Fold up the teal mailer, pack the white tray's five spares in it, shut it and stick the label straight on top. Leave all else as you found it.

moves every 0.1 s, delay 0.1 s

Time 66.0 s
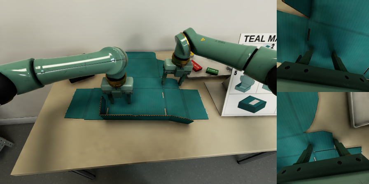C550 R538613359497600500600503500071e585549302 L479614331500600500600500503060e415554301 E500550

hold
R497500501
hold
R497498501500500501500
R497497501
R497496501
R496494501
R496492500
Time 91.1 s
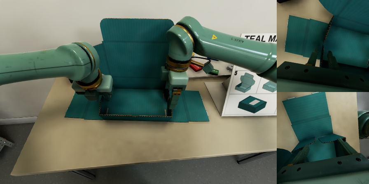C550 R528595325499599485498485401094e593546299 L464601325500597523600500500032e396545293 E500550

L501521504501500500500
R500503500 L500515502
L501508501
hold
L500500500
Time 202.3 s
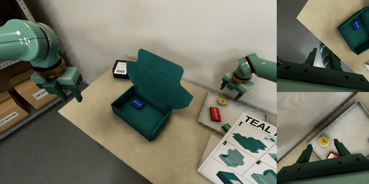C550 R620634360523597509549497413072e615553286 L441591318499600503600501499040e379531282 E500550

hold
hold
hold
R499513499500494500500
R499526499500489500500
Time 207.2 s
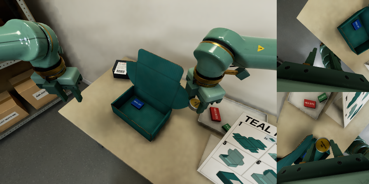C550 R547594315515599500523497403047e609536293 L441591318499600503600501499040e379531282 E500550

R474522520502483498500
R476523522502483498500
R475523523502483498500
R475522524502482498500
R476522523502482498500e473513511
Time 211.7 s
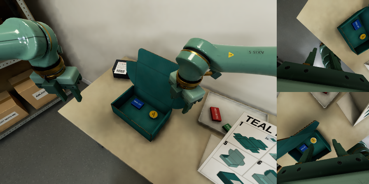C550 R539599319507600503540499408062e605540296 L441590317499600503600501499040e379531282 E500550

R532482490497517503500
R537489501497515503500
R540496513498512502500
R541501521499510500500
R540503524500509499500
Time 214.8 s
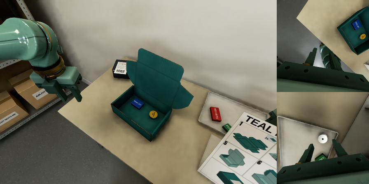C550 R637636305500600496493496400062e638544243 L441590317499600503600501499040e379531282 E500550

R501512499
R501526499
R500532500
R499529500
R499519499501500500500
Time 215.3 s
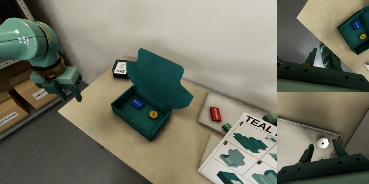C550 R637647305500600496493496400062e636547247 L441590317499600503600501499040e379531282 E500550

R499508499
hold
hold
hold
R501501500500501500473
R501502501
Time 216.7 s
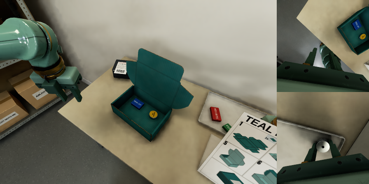C550 R638651306500600497492497400039e636549249 L441590317499600503600501499040e379531282 E500550

R500479500
R500467500
R498459501
R493457504
R486459508
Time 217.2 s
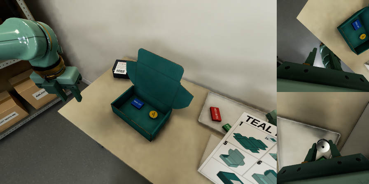C550 R637638306500600497492497400039e637544244 L441590317499600503600501499040e379531282 E500550

R476466513
R468473517
R465477519
R465477520
R465477519e496497522
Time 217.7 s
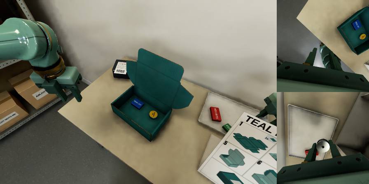C550 R622619314500600497492497400039e637543247 L441590317499600503600501499040e379531282 E500550

R465477518
R465477518
R464478518
R464477518
R464476518
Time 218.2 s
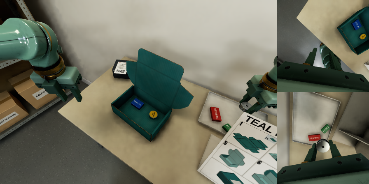C550 R605608324500600497492497400039e634541258 L441590317499600503600501499040e379531282 E500550

R464475518
R463476515
R461481505500499500500
R459486494500497500500
R459492484500496501500
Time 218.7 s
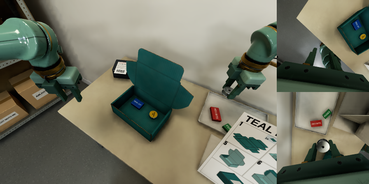C550 R584596331500600497493497400039e627539272 L441590317499600503600501499040e379531282 E500550

R460497477500495501500
R461499473500495500500
R462498472499495500500
R462498473499495501500
R462499475500495501500
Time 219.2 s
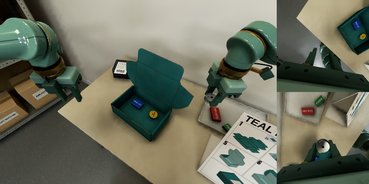C550 R560593318501600497503497400039e621539281 L441590317499600503600501499040e379531282 E500550

R461502479
R460505486
R461512501499505500500
R464518515499509501500
R466522522500511501500
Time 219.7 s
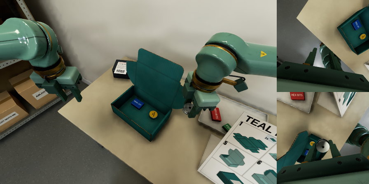C550 R539597313501600496501496400039e607544295 L441590317499600503600501499040e379531282 E500550

R467522524501512500500
R468522525501512500500
R469522525501512501500
R470521525501512501500
R469521525501512500500
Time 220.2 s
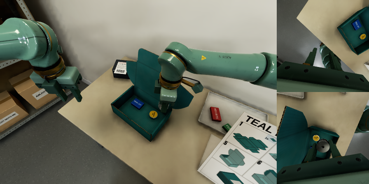C550 R523608324500600496481496402039e592550303 L441590317499600503600501499040e379531282 E500550

R468521525501512500500
R469523523501512500500
R477531518502509501500
R487539512502506501500
R494544507
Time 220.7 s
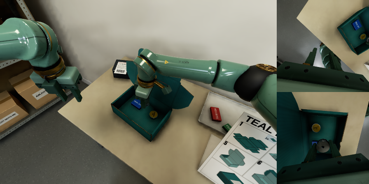C550 R507622336499600496461496408039e572559306 L441590317499600503600501499040e380531282 E500550

R498545504
R500543502
R501538501
R503529501
R503521501
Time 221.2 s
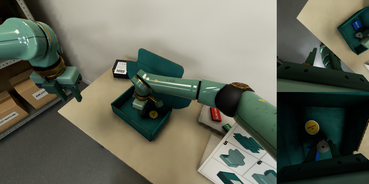C550 R504646338499600497459496409039e564573302 L441590317499600503600501499040e379531282 E500550

R502512500
R501505500
R501502500
R501501499
hold
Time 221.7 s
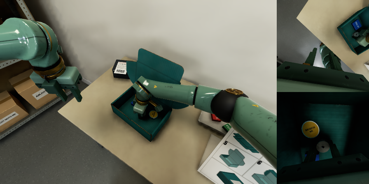C550 R505651339499600497459497409039e564574301 L441590317499600503600501499040e379531282 E500550

hold
hold
R500500500500500500540
R500500500500500500540
R500499500500500500540
R500499500500500500526
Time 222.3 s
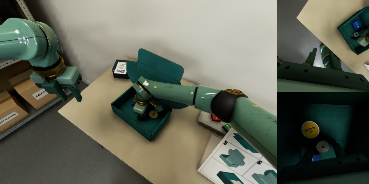C550 R505651338499600497459497409072e564575301 L441590317499600503600501499040e379531282 E500550

hold
hold
R500494499
R500485499
R500474500e507490505
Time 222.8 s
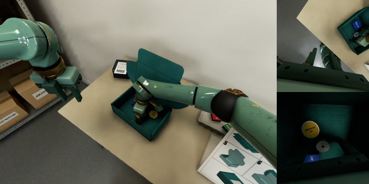C550 R505650338499600497459497409098e564574301 L441590317499600503600501499040e379531282 E500550

R500463501
R500457500
R501455500
R505456496499499499500
R511458491499496499500
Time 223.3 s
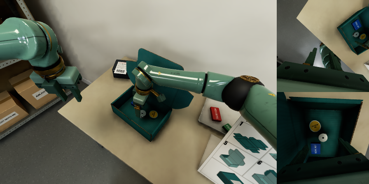C550 R505628339499600498459497409098e570561306 L441590317499600503600501499040e379531282 E500550

R519464485500493500500
R527472479500490500500
R532476476499488500500
R533478476499488500500
R532478475499488500500e535488488
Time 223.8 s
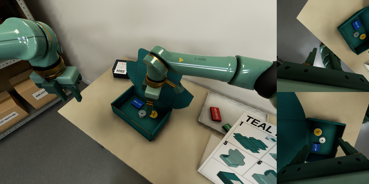C550 R516612330499600498473498404098e585552305 L441590317499600503600501499040e379531282 E500550

R532478475499488499500
R532478474499488499500
R532478473499488499500
R533478474499488500500
R534479477499489500500
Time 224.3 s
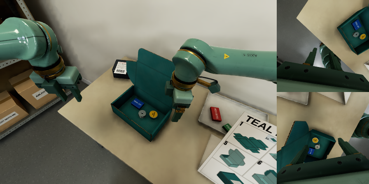C550 R534600316500600498495498400098e604544297 L441590317499600503600501499040e379531282 E500550

R537484487499493499500
R540490503499499499500
R542495516499504500500
R541499524499507500500
R539501527500509499500
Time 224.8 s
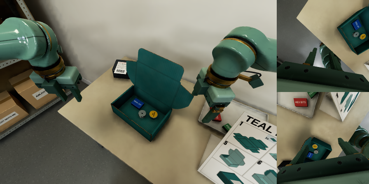C550 R554593314500600497503497400098e620538282 L441590317499600503600501499040e379531282 E500550

R537502527500509499500
R537502526500509500500
R537501525500508500500
R537505524501507499500
R535513521501506499500
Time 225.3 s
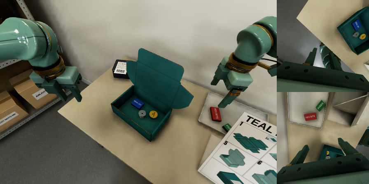C550 R575594328499600496486496401098e625538276 L441590317499600503600501499040e379531282 E500550

R532523516501505499500
R529532511
R527537508
R525539507500500500500
R524539506
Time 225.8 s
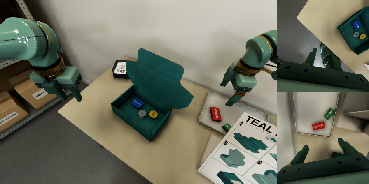C550 R592607337499600497480497402098e627543273 L441590317499600503600501499040e379531282 E500550

R523540504
R518539502
R509538501
R502533501
R499525500
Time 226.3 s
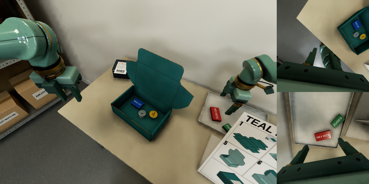C550 R603631339499600496480496402098e625552274 L441590317499600503600501499040e379531282 E500550

R499515499
R500506499
hold
hold
hold
hold
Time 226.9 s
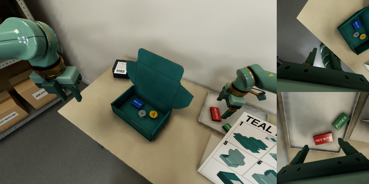C550 R602636339499600497480496402098e624554274 L441590317499600503600501499040e379531282 E500550

R500513500
R500526500
R500530500
R501528500
R500519500
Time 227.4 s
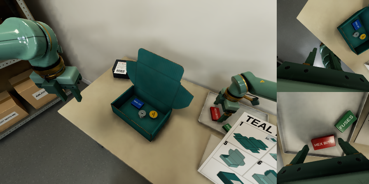C550 R603647339499600496480496402098e621559276 L441590317499600503600501499040e379531282 E500550

R500508500
R500502500
hold
hold
hold
R500499500500500500474
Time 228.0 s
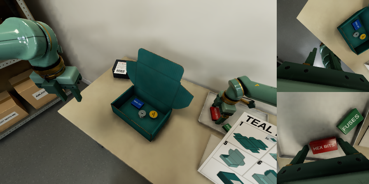C550 R603651339499600497480496402098e620561277 L441590317499600503600501499040e379531282 E500550

hold
hold
hold
R500500499500500500492
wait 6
R500490499
R500479499
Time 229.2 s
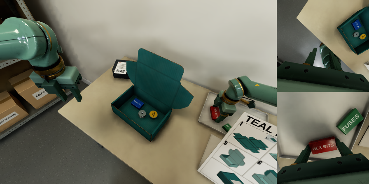C550 R603650339499600496480496402079e620561277 L441590317499600503600501499040e379531282 E500550

R500466500
R499457500500500500500
R496454500
R492455498
R485456495
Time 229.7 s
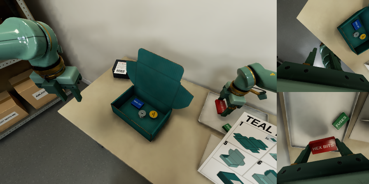C550 R602630339500600497480497402079e625551273 L441590317499600503600501499040e379531282 E500550

R479457493
R477458493
R476457494
R476458493
R475459491
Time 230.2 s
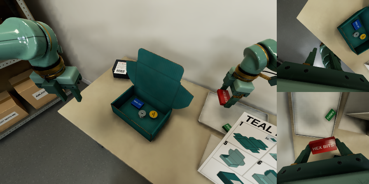C550 R592609336500600497480497402079e627544273 L441590317499600503600501499040e379531282 E500550

R471467486500497500500
R466476481500495500500
R463487477499493500500
R462495475499492501500
R460498474499491501500
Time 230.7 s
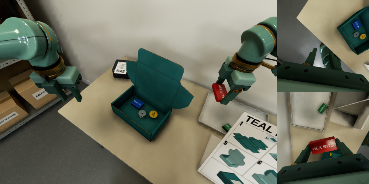C550 R575594328500600497486497401079e626539275 L441590317499600503600501499040e379531282 E500550

R460498474500491500500
R460497473500491500500
R459497474499491501500
R458500479499490501500
R457504487500488500500
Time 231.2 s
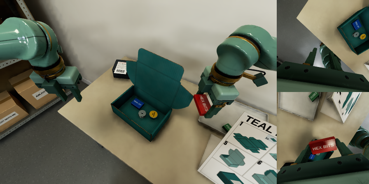C550 R553593313501600497503497400079e619539283 L441590317499600503600501499040e379531282 E500550

R457511501500486500500
R459516512500485501500
R461518518500485501500
R462517521500485501500
R461517521501485501500
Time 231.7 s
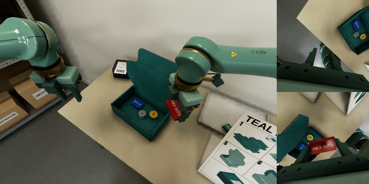C550 R531600315502600497529496404079e601542298 L441590317499600503600501499040e379531282 E500550

R461517521501485501500
R461518521501485501500
R461517521501485501500
R462517521501485500500
R462517521501484500500
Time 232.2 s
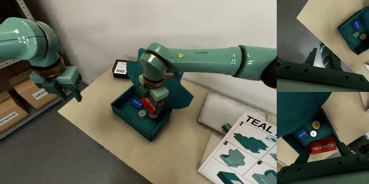C550 R507610327502600497557496418079e574547308 L441590317499600503600501499040e379531282 E500550

R462518521501484501500
R464520520501486501500
R471528517501489501500
R480537512501492501500
R491543507501496501500
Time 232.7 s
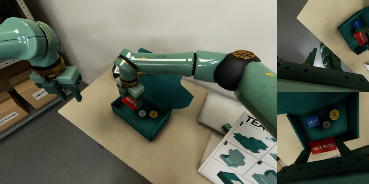C550 R489623337503600497576496435079e553554308 L441590317499600503600501499040e380531282 E500550

R499545503
R501543501
R501538501
R502530501
R501522501
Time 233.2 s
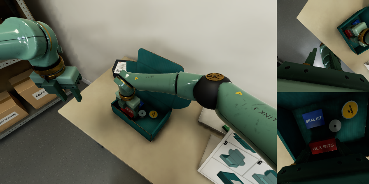C550 R487644338502600498577497436079e547565304 L441590317499600503600501499040e379531282 E500550

R501513501500500500500
R501506500
R500502499
hold
R500500500
